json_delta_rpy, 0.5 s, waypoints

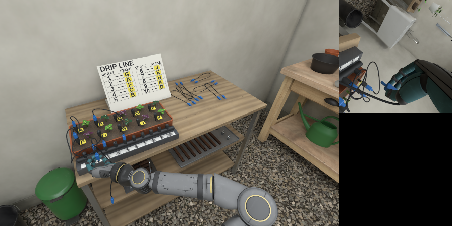R 509 141 1001, 99 7 -15, -7 100 1, 8, tips 13 29 104, 18 49 105, 3 50 104. Base. Camera 31 66 1544, 71 -32 -63, -40 -91 0

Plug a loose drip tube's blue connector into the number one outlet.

{"arm": {"position": {"x": 64.2, "y": 39.0, "z": -39.8}, "rotation": {"roll": 0.3, "pitch": -0.2, "yaw": -2.3}, "grip": 0.00, "thumb": {"thumb_x": 2.0, "thumb_y": 14.6, "thumb_z": -5.4}, "index": {"index_x": -1.1, "index_y": -9.9, "index_z": -3.8}, "middle": {"middle_x": 0.4, "middle_y": -5.5, "middle_z": -2.5}}, "base": {"forward": -0.2, "left": 0.1, "turn_left": 0.0}}
